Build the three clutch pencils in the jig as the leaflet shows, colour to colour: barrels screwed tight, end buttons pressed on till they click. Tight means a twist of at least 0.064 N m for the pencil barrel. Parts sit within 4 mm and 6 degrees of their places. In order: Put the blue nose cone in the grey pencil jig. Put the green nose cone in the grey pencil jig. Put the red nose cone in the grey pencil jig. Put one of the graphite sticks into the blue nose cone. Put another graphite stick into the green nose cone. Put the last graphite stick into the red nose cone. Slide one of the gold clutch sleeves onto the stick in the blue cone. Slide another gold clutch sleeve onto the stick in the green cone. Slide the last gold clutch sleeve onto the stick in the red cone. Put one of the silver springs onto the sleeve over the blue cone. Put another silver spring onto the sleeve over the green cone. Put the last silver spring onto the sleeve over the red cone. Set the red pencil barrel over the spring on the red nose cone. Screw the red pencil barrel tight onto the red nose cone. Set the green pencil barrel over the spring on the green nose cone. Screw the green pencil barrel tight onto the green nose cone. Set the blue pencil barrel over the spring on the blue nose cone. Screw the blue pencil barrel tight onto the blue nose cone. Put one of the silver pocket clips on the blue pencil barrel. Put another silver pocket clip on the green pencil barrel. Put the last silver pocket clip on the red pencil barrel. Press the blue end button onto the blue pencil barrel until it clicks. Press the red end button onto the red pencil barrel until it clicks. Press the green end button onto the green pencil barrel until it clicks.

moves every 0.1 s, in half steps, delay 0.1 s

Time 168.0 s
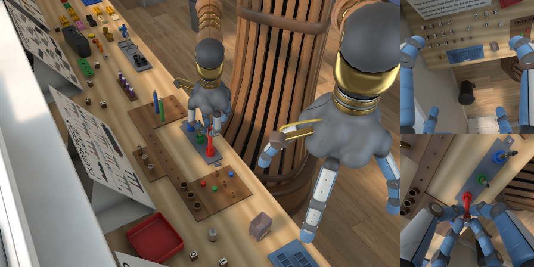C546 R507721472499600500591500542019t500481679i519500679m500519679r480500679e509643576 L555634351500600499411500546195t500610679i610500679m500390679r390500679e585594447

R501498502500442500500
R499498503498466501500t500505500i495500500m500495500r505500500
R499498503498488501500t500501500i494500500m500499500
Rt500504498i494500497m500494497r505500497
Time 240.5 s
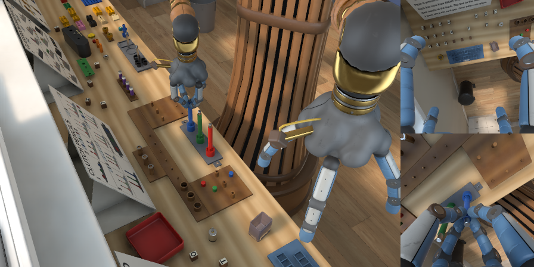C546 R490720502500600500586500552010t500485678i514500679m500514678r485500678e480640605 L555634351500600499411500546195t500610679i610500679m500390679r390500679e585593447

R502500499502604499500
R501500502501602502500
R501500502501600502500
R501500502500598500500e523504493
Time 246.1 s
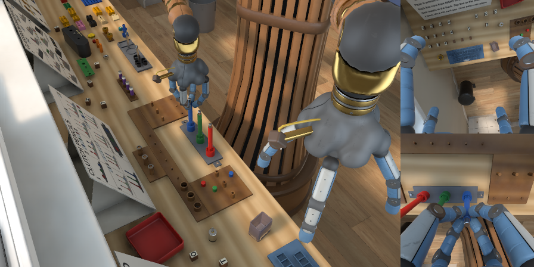C546 R489721501499600500522500597013t500484679i516500679m500516679r483500679e468636602 L555634351500600499411500546195t500610679i610500679m500390679r390500679e585593447

R501498502500500500500t500503498i495500497m500495497r505500497
R501500502t500507496i491500494m500489493r510500494
Rt500511494i487501491m500484491r516500491
Ri486501491m500485491
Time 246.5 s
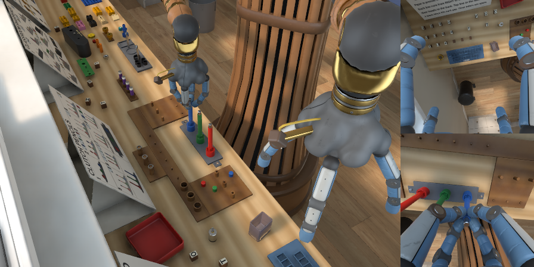C546 R490720501499600500518500598011t500485679i514499679m500515679r484500679e468636602 L555634351500600499411500546195t500610679i610500679m500390679r390500679e585593447

hold
R501498502500502500500
R501498502500536500500
R501498502500582500500
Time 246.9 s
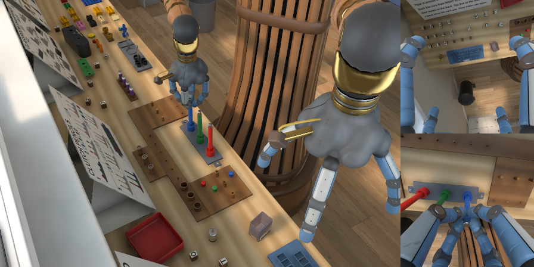C546 R490720501499600500519500598009t500485678i514500678m500514679r485500679e468636602 L555634351500600499411500546195t500610679i610500679m500390679r390500679e585593447

R503498501500604500500
R501498502501608502500
R501500502501606502500e549514499
R501500502500604500500
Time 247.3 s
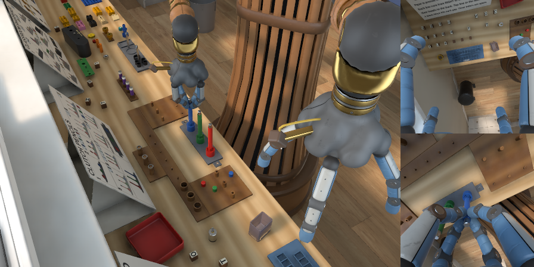C546 R490720502500600500585500553009t500485678i514499678m500514679r485500678e482640605 L555634351500600499411500546195t500610679i610500679m500390679r390500679e585593447

R501500502500604500500
R501498502502604499500
R501498502503600501500
R501500502501598502500e525504493
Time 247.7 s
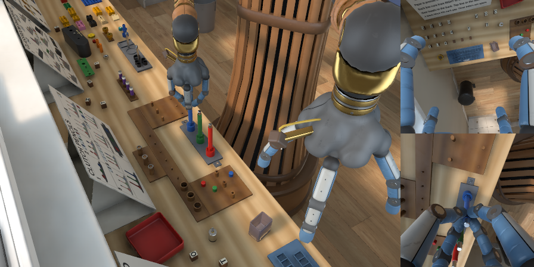C546 R491721502500600500599500486009t500485678i514499678m500514679r485500678e488641606 L555634351500600499411500546195t500610679i610500679m500390679r390500679e585593447

R501500502500598500500
R501500502500598500500
R501500502502598499500i487501493m498486492r514499492
R501500502500598500500
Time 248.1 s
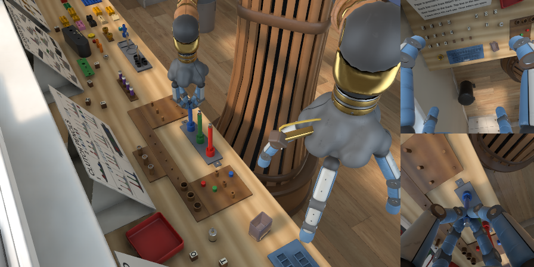C546 R492721502500600501555500416009t500485678i514499678m500514679r485500678e495642605 L555634351500600499411500546195t500610679i610500679m500390679r390500679e585593447

R501500502500598500500
R501500502500598500500e512504493
R501500502500598500500
R499500503500598500500
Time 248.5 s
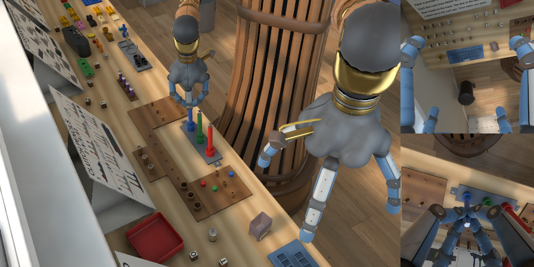C546 R492721501501600500492500400009t500485678i514499678m500514679r485500678e497643605 L555634351500600499411500546195t500610679i610500679m500390679r390500679e585593447

R499500503499598498500
R501500502499598498500
R501500502500598500500
R501500502500598500500
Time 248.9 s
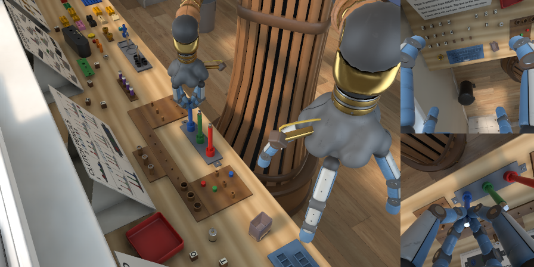C546 R492721500501600500425501433009t500485678i514499678m500514679r485500678e501643605 L555634351500600499411500546195t500610679i610500679m500390679r390500679e585593447

R501500502500598500500
R501500502500598500500e506500493
R500500504500596500500
R500500504500594500500t500508496i489501494m498489494r512499494
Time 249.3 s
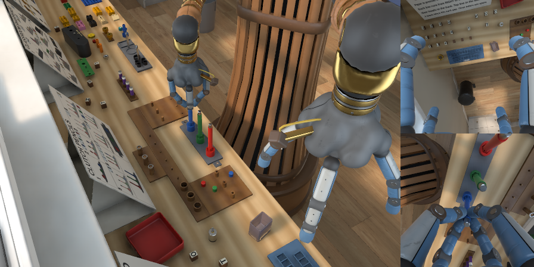C546 R491721500501600499400501503009t500485678i514499678m500514679r485500678e503643605 L555634351500600499411500546195t500610679i610500679m500390679r390500679e585593447

R501500502500594500500t500503499i496501498m499496498r505499498
R501500502500594500500t500499500i501500500m500501500r499500500
R501500502500582500500t500499500m500501500
R501500502500560500500t500498500i502500500m500502500r498500500
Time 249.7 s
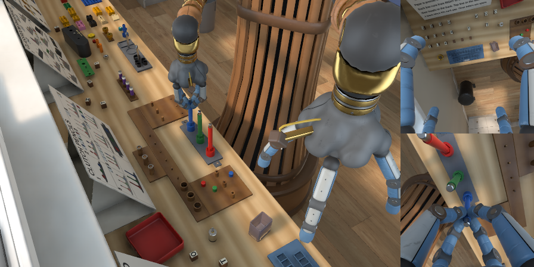C546 R490721500500600499427501569011t500485679i515500679m500515679r484500679e506643605 L555634351500600499411500546195t500610679i610500679m500390679r390500679e585593447

R500500500500510500500t500498500i502500500m500502500r498500500
R498500501500450500500t500497499i502500499m500502499r498500499
R499498503498414501500t500499500i502500500
R499498503498404501500t500499500i502500500m500502500r499500500e485500499
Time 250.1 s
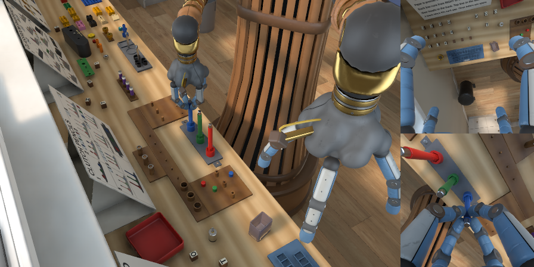C546 R490721500500600500433500574016t500482679i517499678m500518679r482500679e506643604 L555634351500600499411500546195t500610679i610500679m500390679r390500679e585593447

R501498502500402500500i502501501
R501498502500404500500r499500501
R501498502500406500500t500499500
R501500502500404500500i501500500
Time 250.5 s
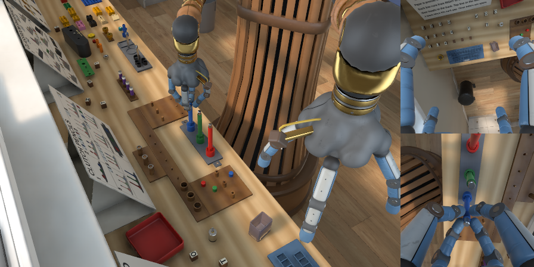C546 R491721500500600499400501509018t500481679i519500679m500519679r481500679e503643605 L555634351500600499411500546195t500610679i610500679m500390679r390500679e585593447

R501500502500402500500
R499498503500402500500e483500496
R501498502500402500500
R501500502500402500500
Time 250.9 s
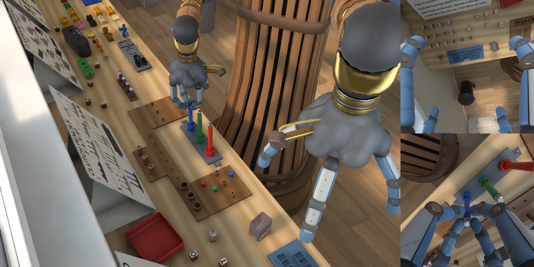C546 R492721500501600500421500439019t500480679i520500679m500519679r480500679e501643605 L555634351500600499411500546195t500610679i610500679m500390679r390500679e585593447

R499500503500402500500
R501498502499402498500
R501498502499402498500
R501500502498402501500e481498496
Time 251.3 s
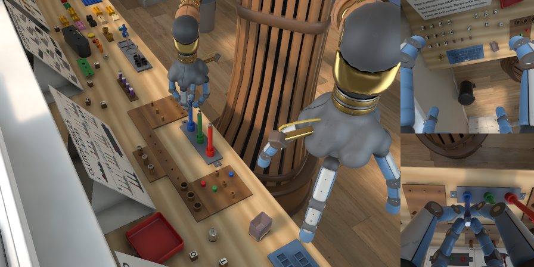C546 R492721501502600500494501400019t500480679i520500679m500519679r480500679e497643605 L555634351500600499411500546195t500610679i610500679m500390679r390500679e585593447

R501500502498402501500
R501498502500402500500
R499500503500402500500
R501500504500402500500
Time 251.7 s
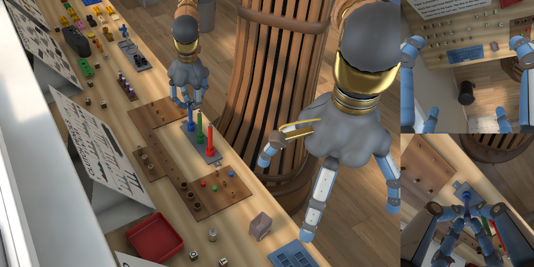C546 R492721502501600501564500423019t500480679i520500679m500519679r480500679e493642605 L555634351500600499411500546195t500610679i610500679m500390679r390500679e585593447

R501500502498402501500e474496495
R500498500498402501500
R501498502500402500500
R499498503500400500500
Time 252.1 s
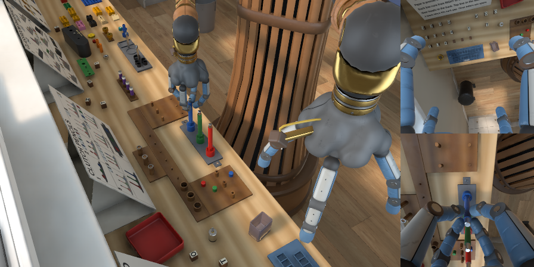C546 R491721502500600501598500480019t500480679i520500679m500519679r480500679e489641605 L555634351500600499411500546195t500610679i610500679m500390679r390500679e585593447

R499498503498398501500e466494494
R501498502498398501500
R501500504500396500500
R501500502499394498500e453488488
